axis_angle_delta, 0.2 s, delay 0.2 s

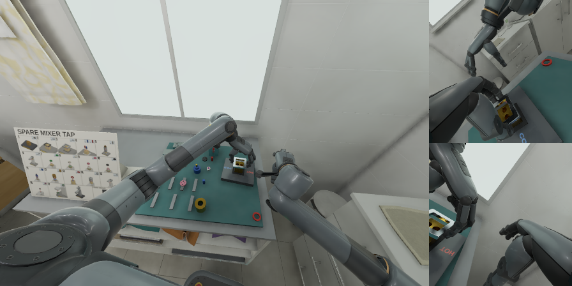R 560 -133 113, 34 -4 -94, 94 -10 34, 96, tips 17 -13 122, 29 106 123, 6 107 125, -18 107 121. L 571 14 89, 0 1 -100, -4 100 1, 54, tips 17 -10 124, 27 -81 125, 6 -80 125, -14 -42 56. Base. Head 15 43. Camera 131 21 598, 71 19 -68, 26 -97 0

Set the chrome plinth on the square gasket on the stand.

right position: 0.0 0.0 0.0; thumb: 0.0 0.0 0.0; index: 0.0 0.0 0.0; middle: 0.0 0.0 0.0; ring: 0.0 0.0 0.0
left position: 0.0 0.1 -0.2; rotation: -0.52 -0.09 -0.85 0.7; gripper: 3.9; thumb: 0.1 -1.9 -0.2; index: -0.1 0.9 -0.1; middle: 0.0 1.1 -0.2; ring: 0.0 0.0 0.0
base: 0.0 0.0 0.0
